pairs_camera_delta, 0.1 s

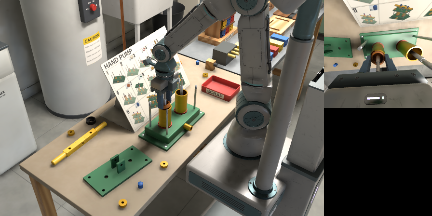R 11 -21 1350, 0 79 62, 60 -49 63, 39. Base. Camera 965, 0 -79 -61

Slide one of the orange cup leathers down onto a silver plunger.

position x=+0 y=+0 z=+0 rotation rx=+1.0 ry=-0.9 rz=+1.2 grip=-2
